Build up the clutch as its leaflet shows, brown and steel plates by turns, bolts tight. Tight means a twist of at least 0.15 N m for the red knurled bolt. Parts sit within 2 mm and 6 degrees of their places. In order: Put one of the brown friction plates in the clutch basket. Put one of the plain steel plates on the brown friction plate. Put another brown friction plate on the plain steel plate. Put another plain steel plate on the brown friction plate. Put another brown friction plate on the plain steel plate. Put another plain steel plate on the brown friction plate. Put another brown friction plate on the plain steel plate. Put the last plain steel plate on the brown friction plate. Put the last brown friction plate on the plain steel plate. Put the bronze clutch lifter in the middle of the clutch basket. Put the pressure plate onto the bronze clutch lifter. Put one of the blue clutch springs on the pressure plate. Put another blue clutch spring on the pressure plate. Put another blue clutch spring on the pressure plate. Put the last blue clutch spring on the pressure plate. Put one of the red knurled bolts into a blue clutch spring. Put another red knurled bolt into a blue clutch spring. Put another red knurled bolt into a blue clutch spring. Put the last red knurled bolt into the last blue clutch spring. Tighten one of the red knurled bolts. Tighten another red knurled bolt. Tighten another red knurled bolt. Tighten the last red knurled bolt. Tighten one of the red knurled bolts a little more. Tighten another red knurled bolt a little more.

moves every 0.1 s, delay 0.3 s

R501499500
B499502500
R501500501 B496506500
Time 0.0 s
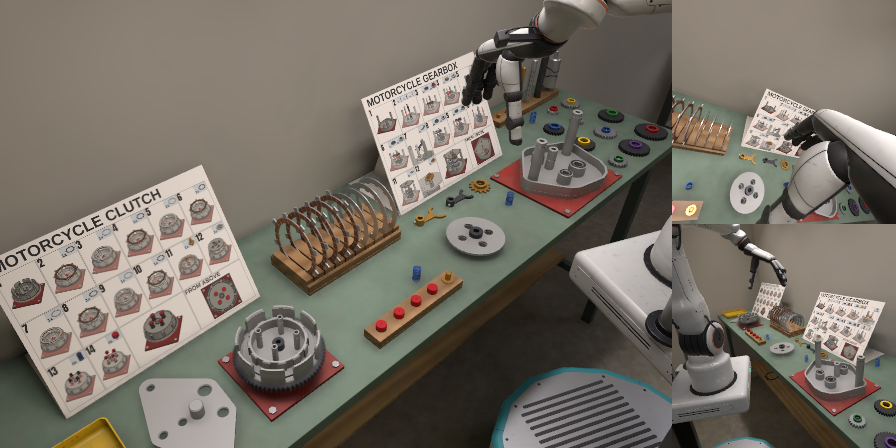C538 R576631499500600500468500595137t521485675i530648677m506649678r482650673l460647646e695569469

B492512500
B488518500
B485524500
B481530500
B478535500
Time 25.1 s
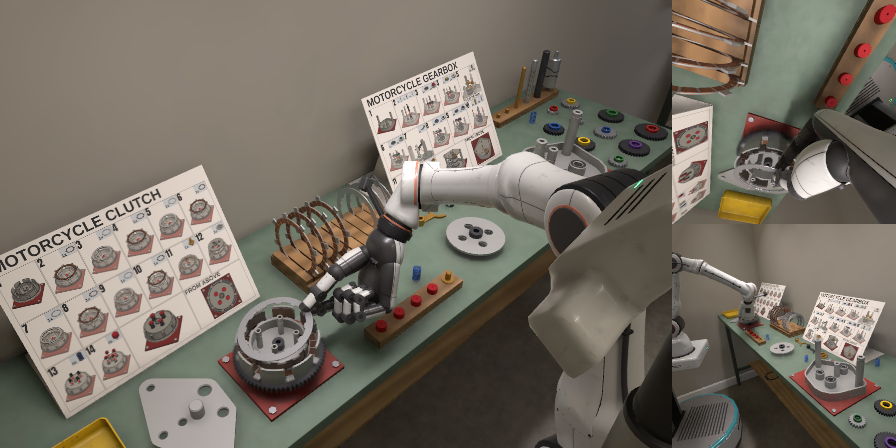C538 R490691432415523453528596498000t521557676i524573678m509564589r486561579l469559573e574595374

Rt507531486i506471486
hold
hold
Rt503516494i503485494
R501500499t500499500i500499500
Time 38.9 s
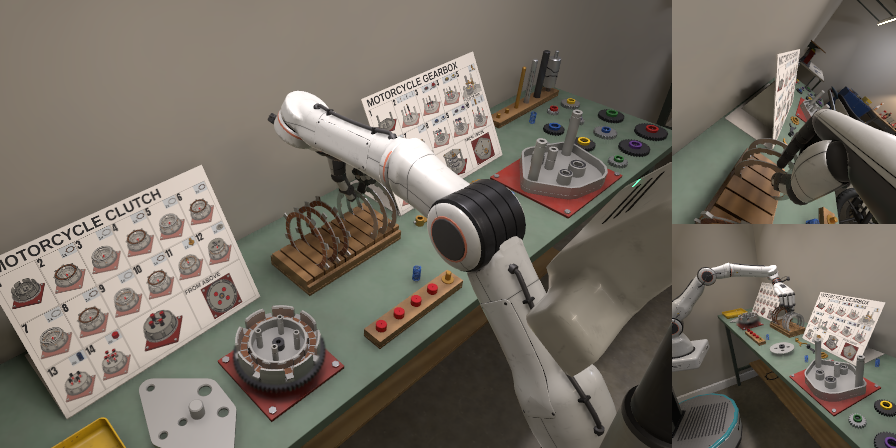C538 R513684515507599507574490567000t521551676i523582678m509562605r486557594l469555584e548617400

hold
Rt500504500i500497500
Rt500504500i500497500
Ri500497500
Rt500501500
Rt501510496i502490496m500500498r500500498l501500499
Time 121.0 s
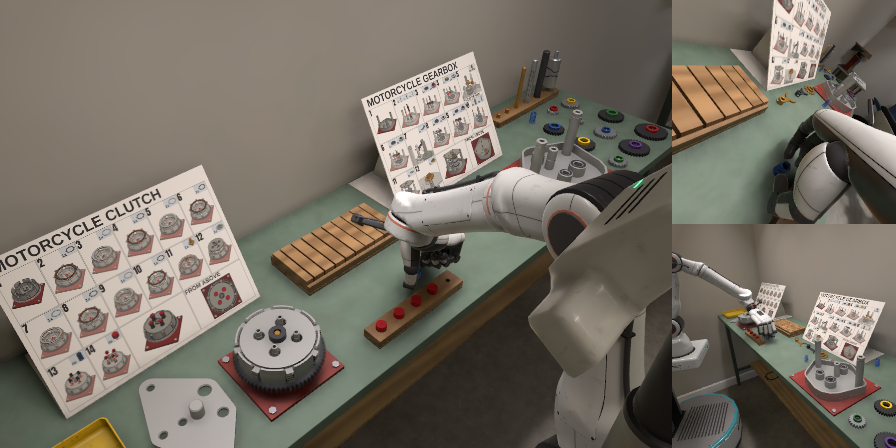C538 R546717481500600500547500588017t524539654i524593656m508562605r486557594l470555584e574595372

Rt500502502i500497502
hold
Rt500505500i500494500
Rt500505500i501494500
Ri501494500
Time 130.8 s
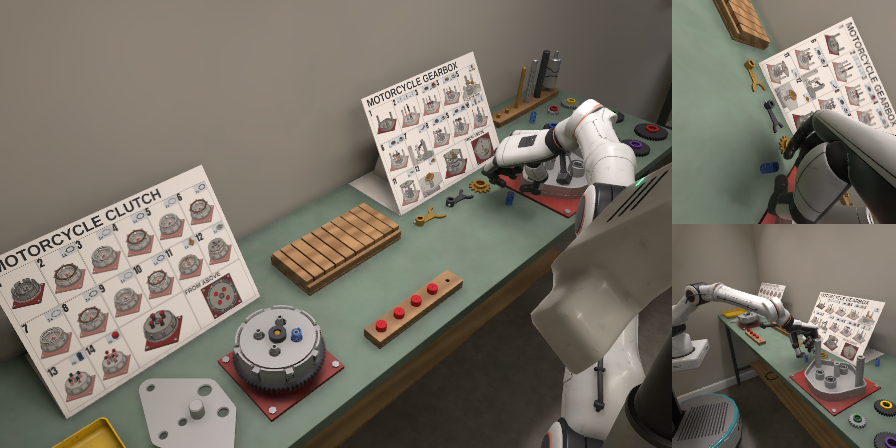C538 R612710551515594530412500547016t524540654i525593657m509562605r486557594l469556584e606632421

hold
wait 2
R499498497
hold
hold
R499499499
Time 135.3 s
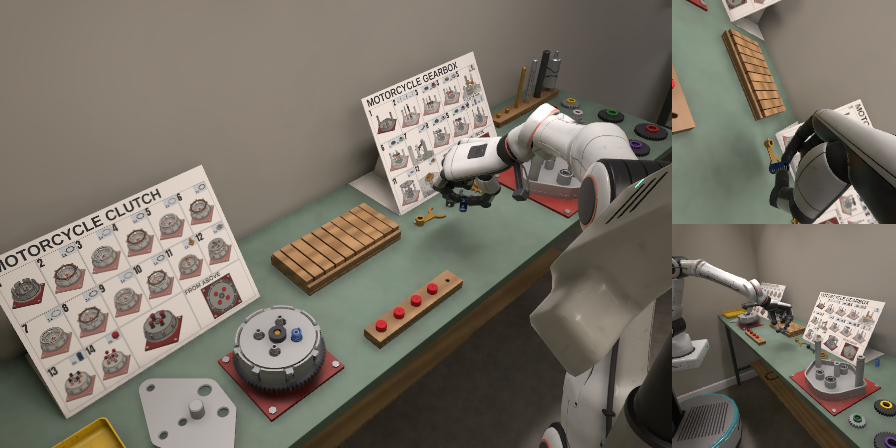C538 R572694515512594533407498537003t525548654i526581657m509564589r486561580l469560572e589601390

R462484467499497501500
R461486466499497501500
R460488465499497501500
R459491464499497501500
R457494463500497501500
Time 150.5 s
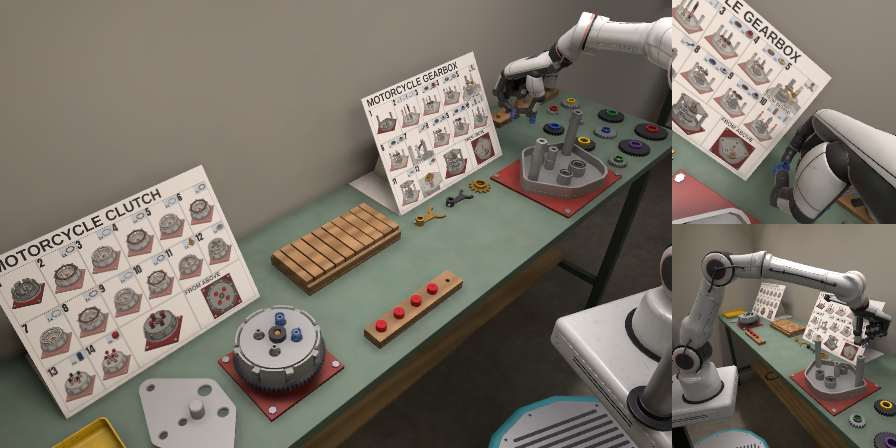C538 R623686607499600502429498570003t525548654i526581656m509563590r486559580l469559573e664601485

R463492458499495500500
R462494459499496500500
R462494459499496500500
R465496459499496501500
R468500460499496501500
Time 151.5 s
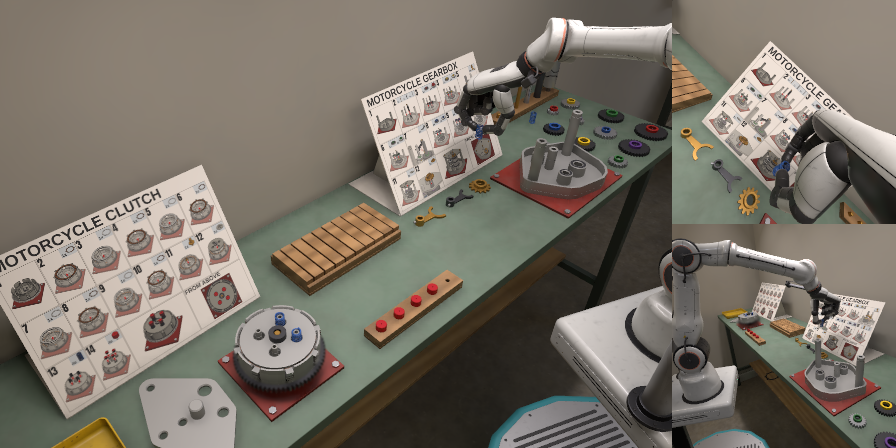C538 R586679563498600501418498558003t525548654i526581656m509564589r486561579l469560572e662592457

R468502457499496500500
R468501457499496501500
R469501456499496501500
R469501455499496501500
R468502455500495501500
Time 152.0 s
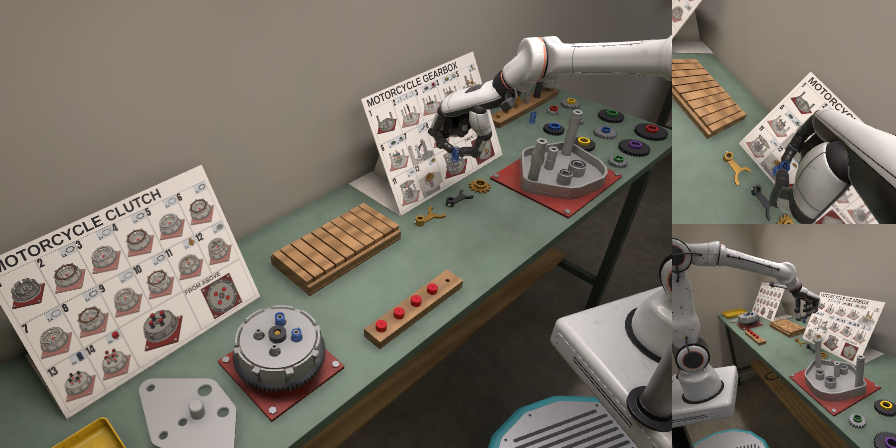C538 R570680542499600501415498552003t525548654i526581656m509564589r486561579l469560572e664591450

R469502457500495501500
R470502457499496501500
R470502458499496501500
R468501458499496502500
R468501457499496502500
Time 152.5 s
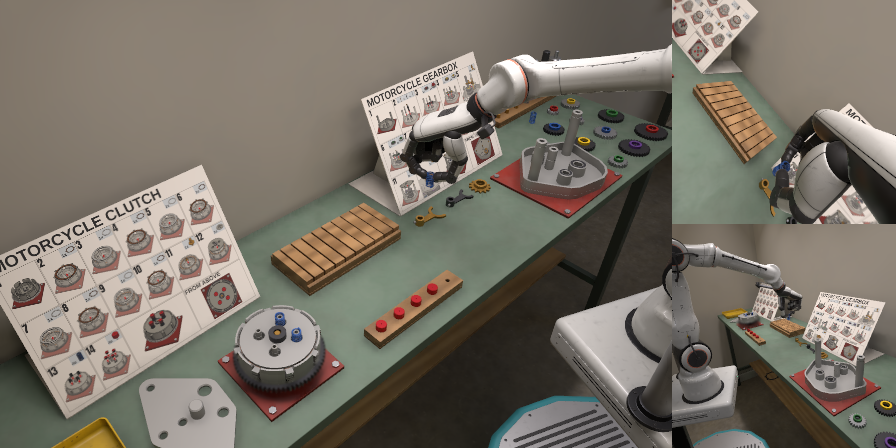C538 R550682516498600501411498545003t525548654i526581656m509564589r486561579l469560572e665591446

R469502458499496501500
R469501457499496501500
R469500457500496501500
R470501457500496502500
R470502457499496501500
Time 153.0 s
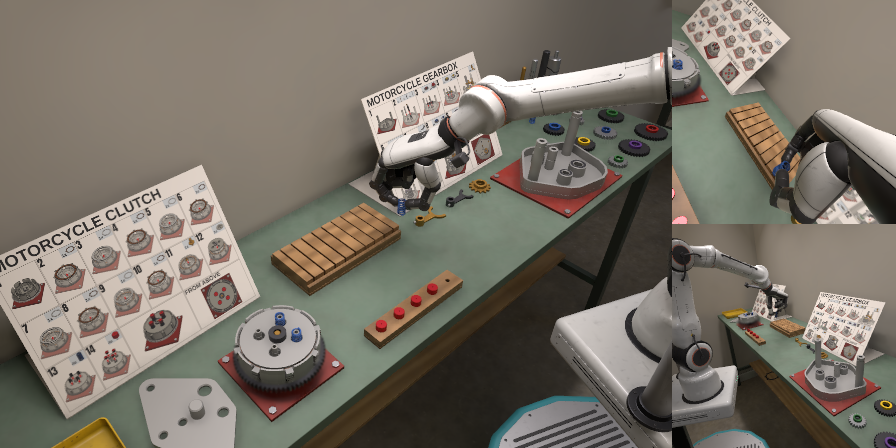C538 R532683492498600501408498538003t525548654i526581656m509564589r486561579l469560572e659591447

R470502457499496501500
R468502456499496501500
R468502457499496502500
R468502458499495502500
R468503459500495501500
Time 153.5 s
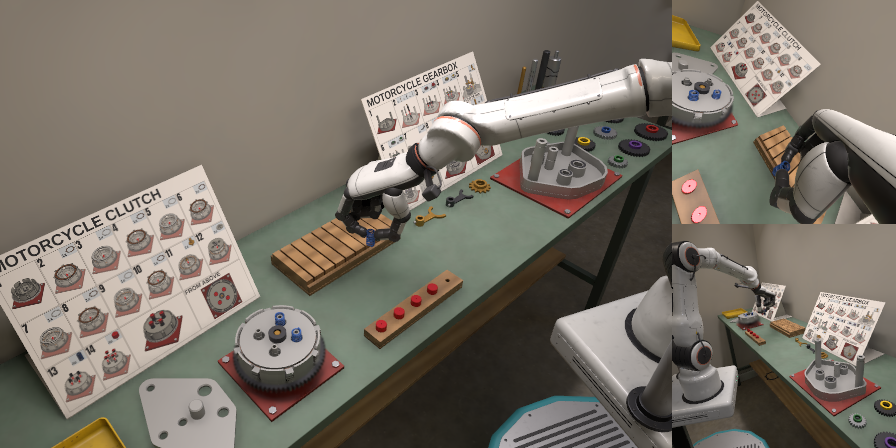C538 R517684471497600501405497532003t525548654i526581656m509564589r486561579l469560572e651593447

R469504460500496501500
R470503458499496502500
R471501456499496502500
R471500456500496501500
R470501456500496501500
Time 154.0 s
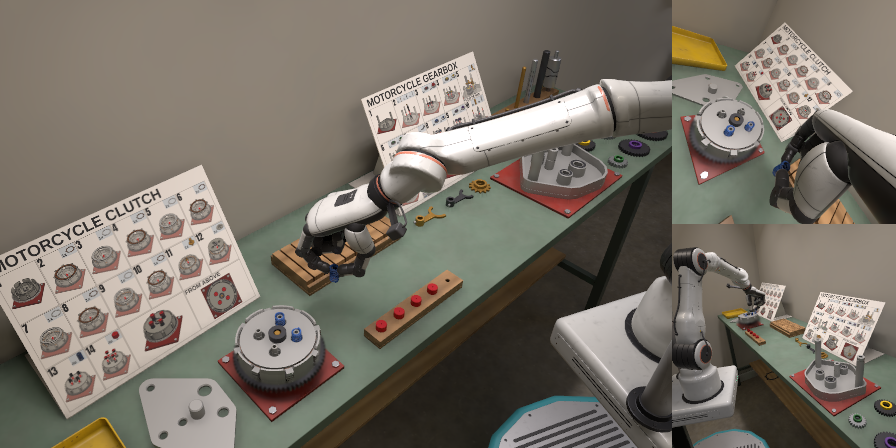C538 R497687445497600501403497524003t525548654i526581656m509564589r486561579l469560572e634598443

R469502458499496502500
R470502460499496502500
R475503466499497502500
R481505474499497501500
R489506487
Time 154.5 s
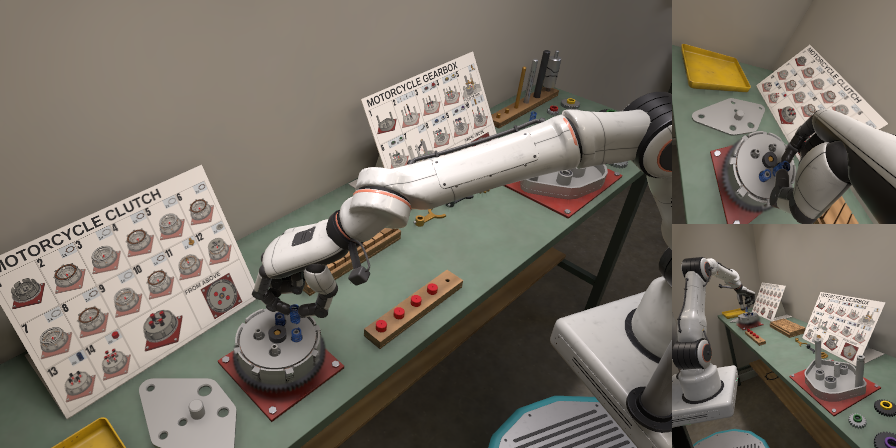C538 R480688422496600501401496517003t525548654i526581656m509564589r486561579l469560572e618607436

R496506498
hold
R501500502
R501499501500500501500
hold
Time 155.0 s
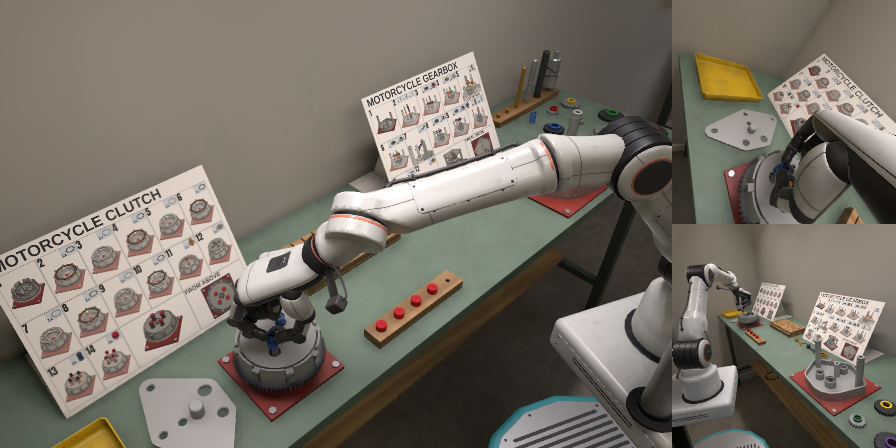C538 R474691414496600500401496514003t525548654i526581656m509564589r486561579l469560572e612612433

hold
hold
hold
R501499501
R501499502
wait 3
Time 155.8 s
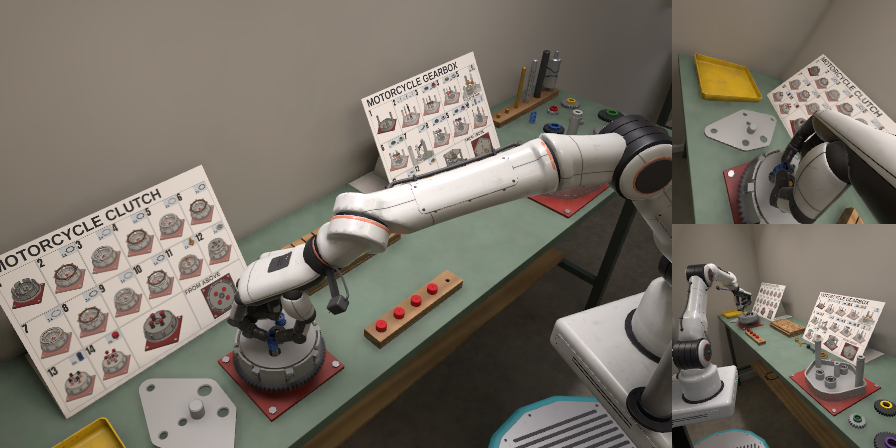C538 R474691415495600500401495514003t525548654i526581656m509564589r486561579l469560572e612612433

R501499502500500499500
R502499504
R501499504499500499500
hold
R501499500
hold
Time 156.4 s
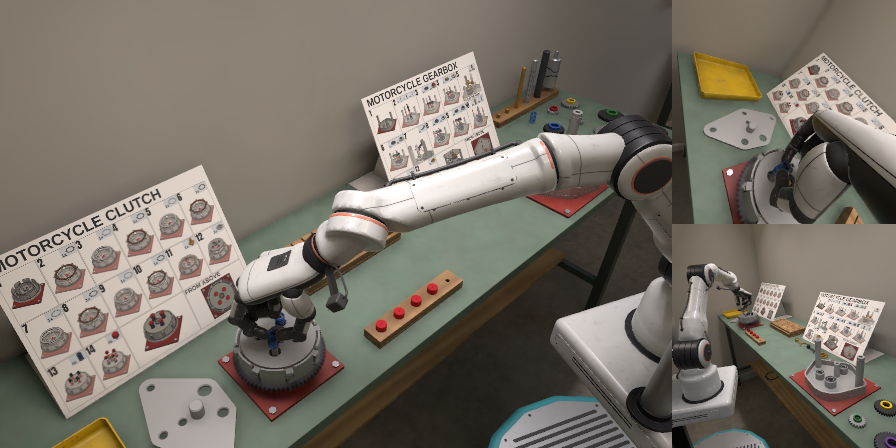C538 R474691416496600500401496514003t525548654i526581656m509564589r486561579l469560572e612612434

Rt501508497i501494498
hold
R501504501
R502514501
R503520501
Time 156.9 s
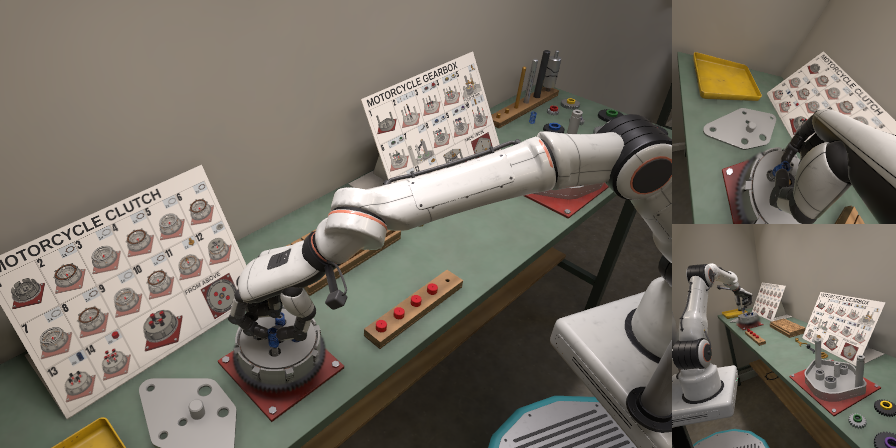C538 R474691416497600499401497514003t525549654i526581657m509564589r486561579l469560572e612612434

R502519501
R501512501501500501500
R501506501
R500501501
hold
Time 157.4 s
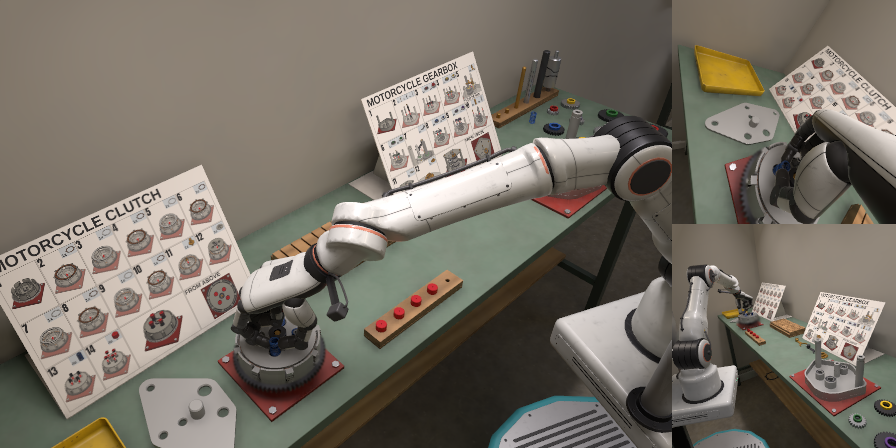C538 R474698416497600499401497514003t525549654i526582657m509564589r486561579l469560572e611613434

hold
hold
Rt500503498i500496498
R501500501t499500500i500499500
R501499501t500499500i500501500
R501498502t500499500i500502500
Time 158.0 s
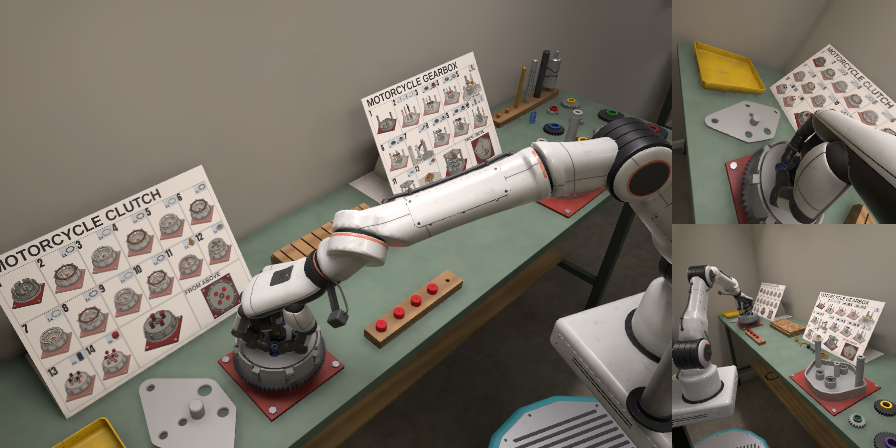C538 R474700416496600500401496514003t525549654i526582657m509564589r486561579l469560572e611613434

Rt500498500i500502500
R501496501t500497500i500503500
R501492500t500492500i499509499m500498506r500498505l501497503
R501487500t500494500m500497510l500498504
R501482500t500498500m500498511r500496506l501497508
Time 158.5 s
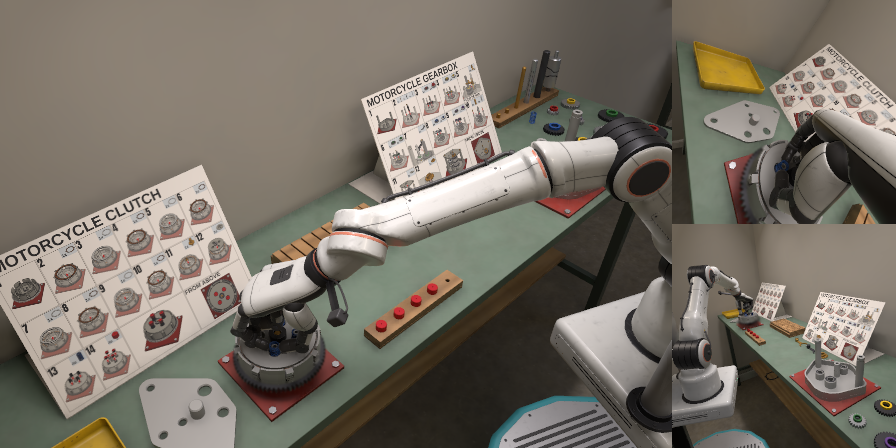C538 R474700417496600500401496514007t525546654i525584658m509564589r486561579l469560572e611613434

R501480500m500500509r500498507l500499505
R501484500r500499506
R501492500m500501503r500501505l501500502
Rm500500502r500500503l501500502
R501499500r500500503l501500502
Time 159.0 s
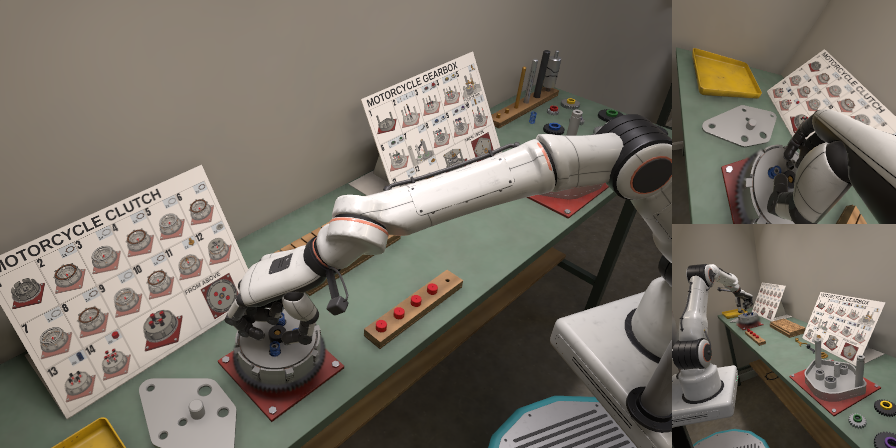C538 R474692417496600500401496514015t525541654i524593657m509561603r486557589l469556580e612612434

Rl500500502
Rl500500502
R502499502l501499502
R507499510499502500500
R514499521499505500500
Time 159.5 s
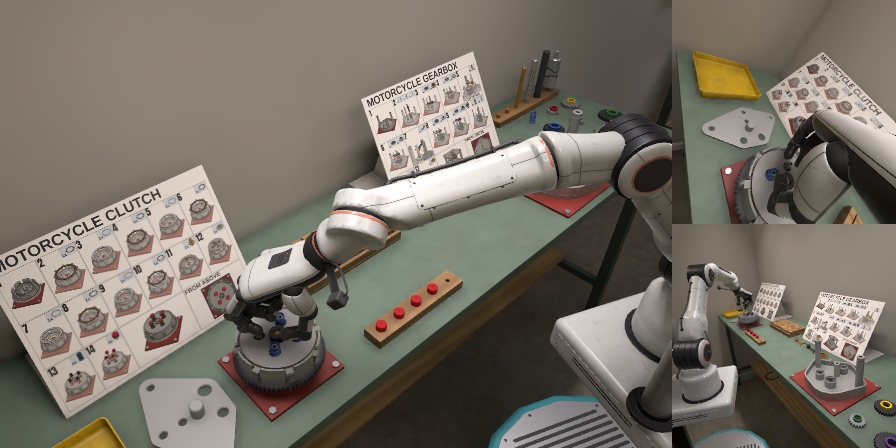C538 R474691416496600500401496514015t525541654i524593657m509561605r486557594l469556584e612612434

R524497532500508500500
R532495538500509500500
R534493542500509500500
R533493543500510499500
R533495544500510498500
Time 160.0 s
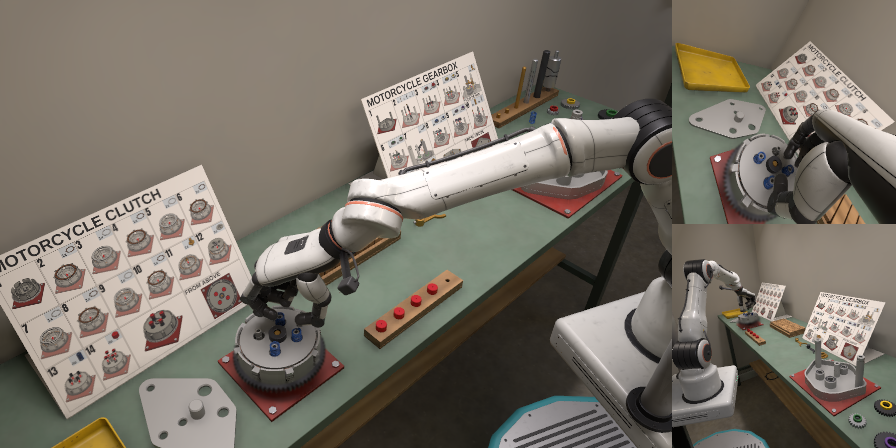C538 R482690427496600500403496523015t525541654i524593657m509561605r486557594l470555585e618607437

R534496543501510498500
R534496542501510499500
R533494542501510499500
R533495544500510498500
R533496545500510498500
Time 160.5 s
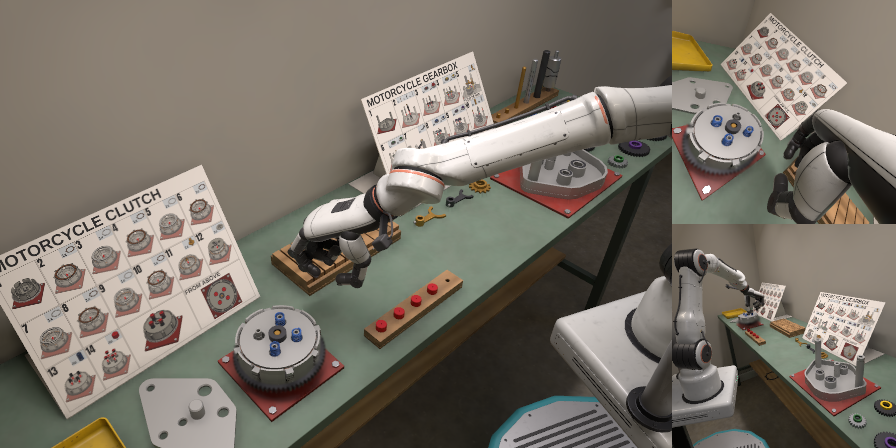C538 R502687452495600500409496542015t525541654i524593657m509561605r486557594l470555585e637597443

R534495544501510499500
R534493542501511499500
R533494542501511499500
R533495545501510498500
R532495545500510498500
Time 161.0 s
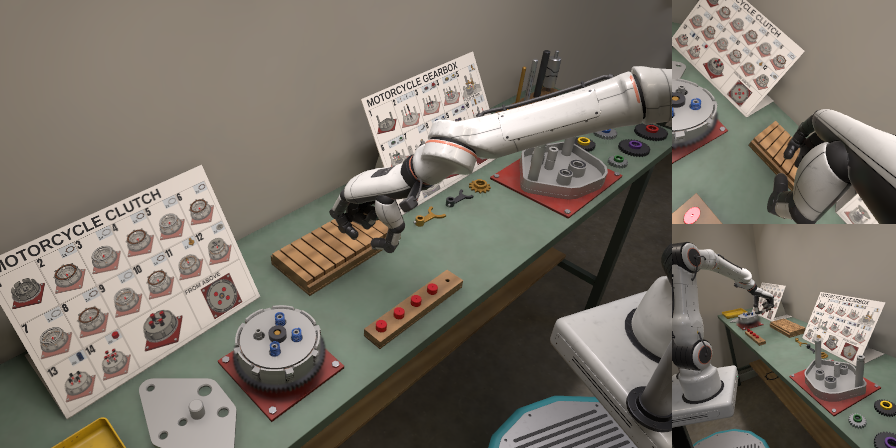C538 R518685473495600500417496556015t525541654i524593657m509561605r486557594l470555585e649593446

R531494545500510499500
R532494544501510499500
R533494543501510499500
R533494544501510499500
R534496544501510499500
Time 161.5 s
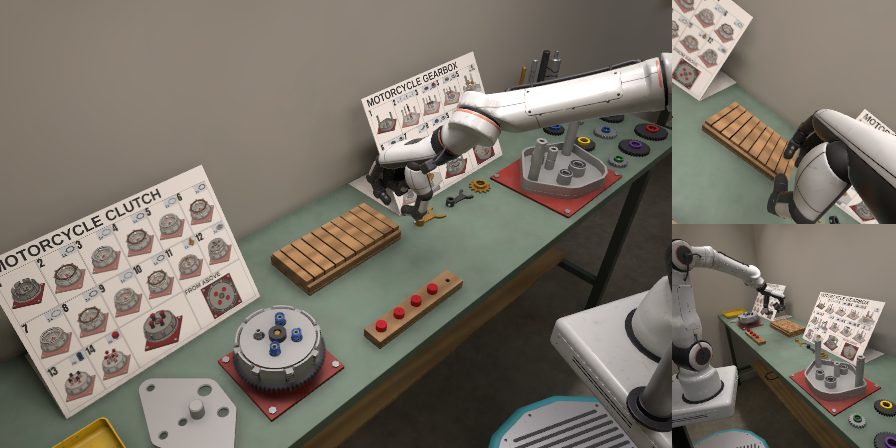C538 R537682499496600500431498572015t525541654i524593657m509561605r486557594l470555585e660591446

R535496544501510499500
R535495544501511499500
R534495545501511499500
R534496546501510498500
R533496544501510498500
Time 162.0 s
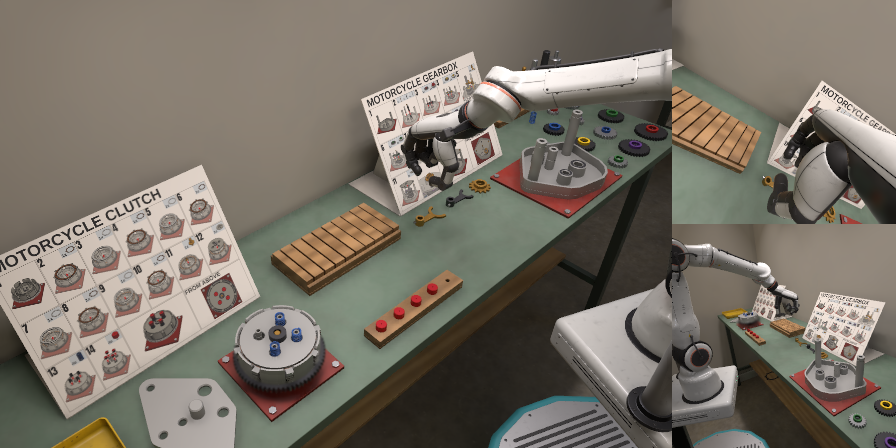C538 R555680523496600500446498584015t525541654i524593657m509561605r486557594l470555585e666591445

R532496542501510499500
R532495541501510500500
R533496543501510499500
R533496543501511499500
R534497542501511499500
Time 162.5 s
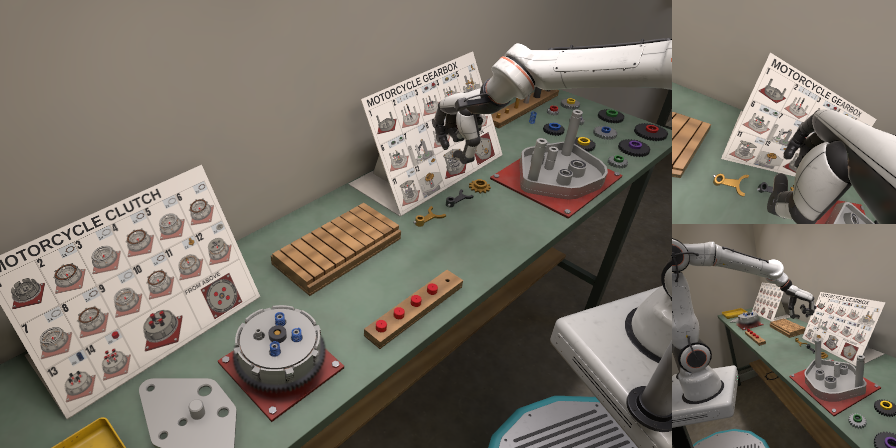C538 R572678546497600500462499593015t525541654i524593657m509561605r486557594l470555585e665591447

R535497541501510499500
R536498540501510499500
R536498540501510499500
R536500539501510499500
R538499540501510499500
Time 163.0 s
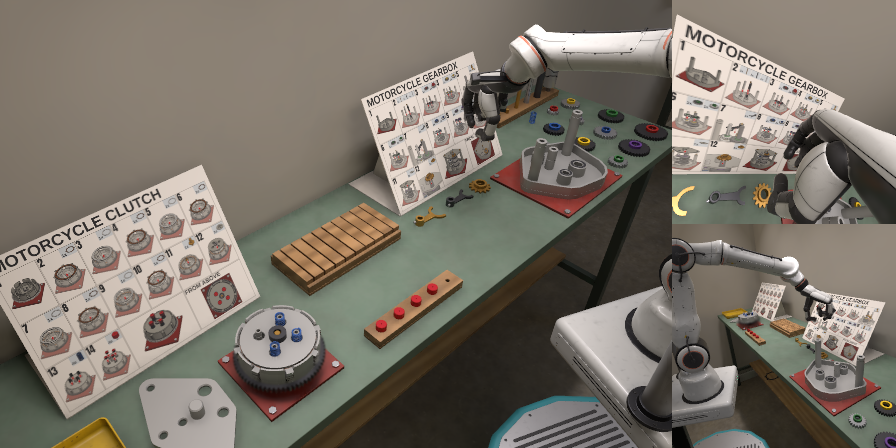C538 R589677567497600500479499598015t525541654i524593657m509561605r486557594l470555585e662591452

R539498539501510499500
R540498539501511499500
R540499538501511499500
R538499537501510499500
R538499537501510499500
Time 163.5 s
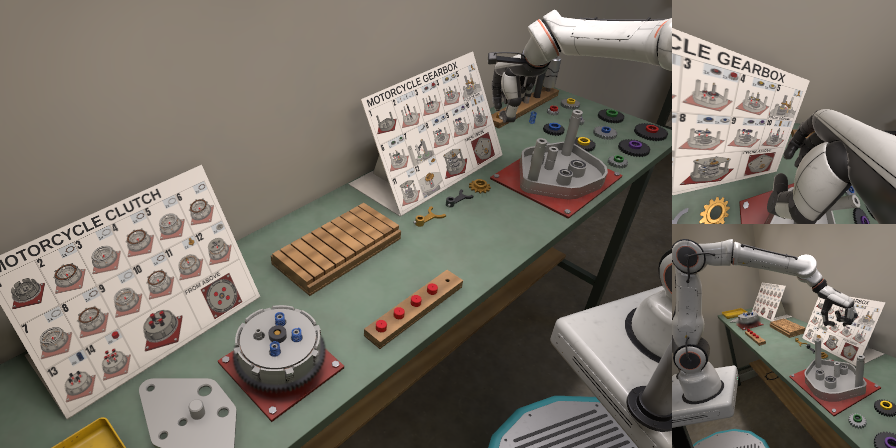C538 R609677588498600500497500600015t525541654i524593657m509561605r486557594l470555585e660593461

R538500537501510499500
R538502537501510499500
R537503539501510499500
R534503541501510499500
R529505543501510499500
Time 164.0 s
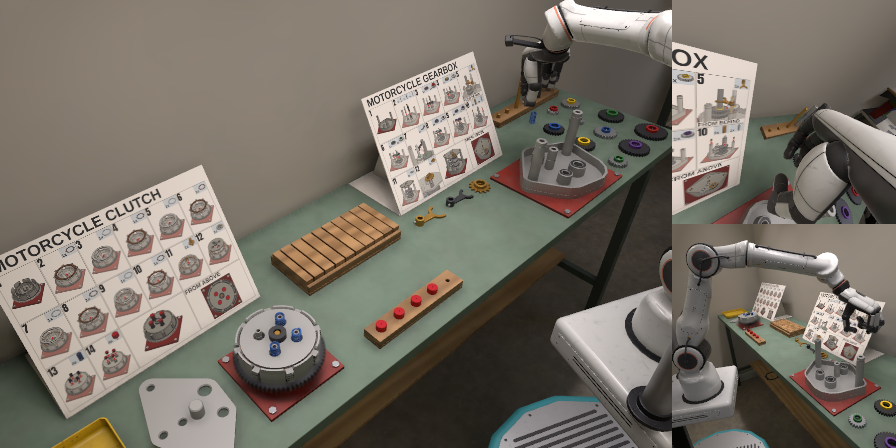C538 R632677610498600500518501598015t525541654i524593657m509561605r486557594l470555585e659598478

R525509544501511499500
R524512545501511499500
R523515546501510499500
R520520543501510499500
R515526539502510499500
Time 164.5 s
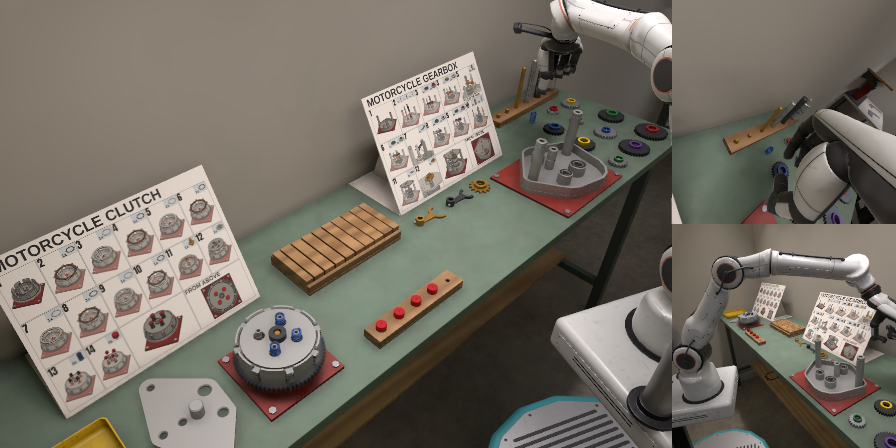C538 R647681631499600499535501594015t525541654i524593657m509561605r486557594l470555585e659607494

R508535530502510499500
R503543521501510499500
R499544513501509499500
R497538507502506499500
R498524503502503500500
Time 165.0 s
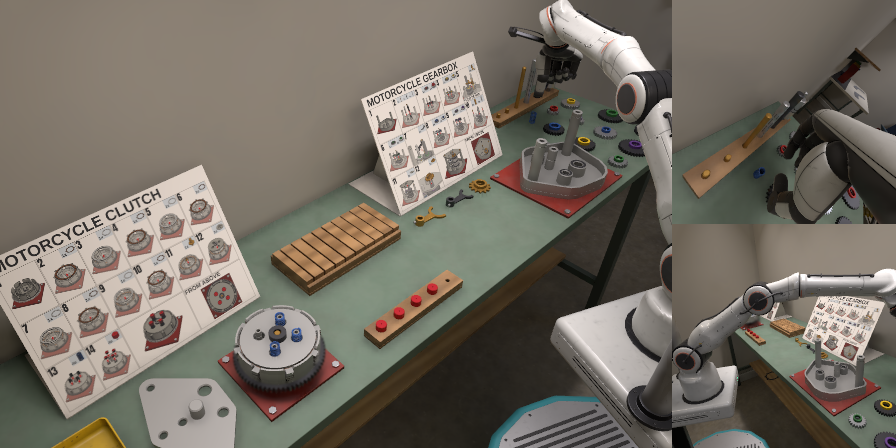C538 R655698652499600499554501584015t525541654i524593657m509561605r486557594l470555585e658634519

R500512501501501500500
R501504500
hold
hold
hold
